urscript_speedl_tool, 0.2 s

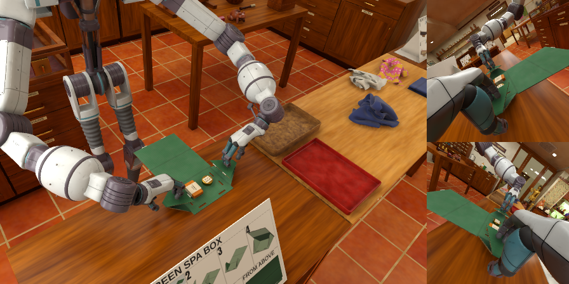R -84 907 667, 19 97 18, 74 -26 62, 61, tips 22 17 154, 29 100 155, 6 95 155. L 162 909 889, -19 97 -17, 69 26 67, 57, tips 21 -18 154, 30 -93 155, 6 -96 155. Base. Camera 968, 6 68 73, 100 -9 0

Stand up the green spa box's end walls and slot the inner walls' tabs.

speedl(in_tool([-0.003, 0.002, 0.020, 0.00, 0.00, 0.00]), a=5) # right
rq_move(163) # right
set_thumb([0.000, 0.027, 0.000]) # right
set_index([0.000, -0.032, 0.000]) # right
set_middle([0.000, -0.039, 0.000]) # right
speedl(in_tool([-0.002, -0.002, 0.020, 0.00, 0.00, 0.00]), a=5) # left
rq_move(171) # left
set_thumb([0.000, -0.028, 0.000]) # left
set_index([0.000, 0.039, 0.000]) # left
set_middle([0.000, 0.030, 0.000]) # left
set_base([0.000, 0.000, 0.00])
